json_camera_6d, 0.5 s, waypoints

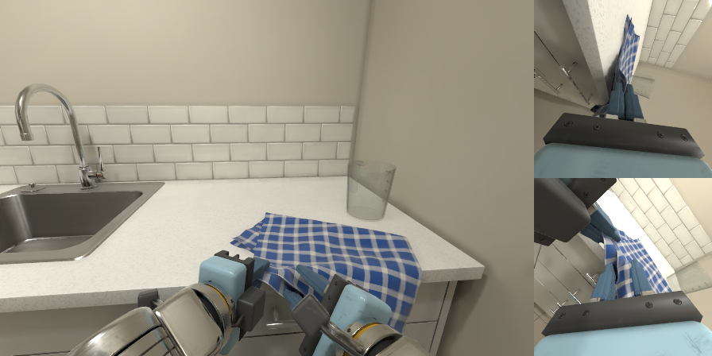R 51 162 344, -36 -7 93, 48 -87 12, 30. L -14 146 367, 39 1 92, 11 -99 -4, 6. Camera 1201, 0 -96 -29
{"right": {"position": [0.051, 0.162, 0.344], "rotation": [-0.805, -0.486, -0.341, 0.476, -0.872, 0.119], "gripper": 0.030}, "left": {"position": [-0.014, 0.146, 0.367], "rotation": [-0.916, -0.117, 0.384, 0.111, -0.993, -0.038], "gripper": 0.006}}

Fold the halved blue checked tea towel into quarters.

{"right": {"position": [0.049, 0.161, 0.346], "rotation": [-0.805, -0.485, -0.342, 0.476, -0.872, 0.116], "gripper": 0.030}, "left": {"position": [-0.013, 0.146, 0.366], "rotation": [-0.916, -0.117, 0.385, 0.111, -0.993, -0.037], "gripper": 0.002}}
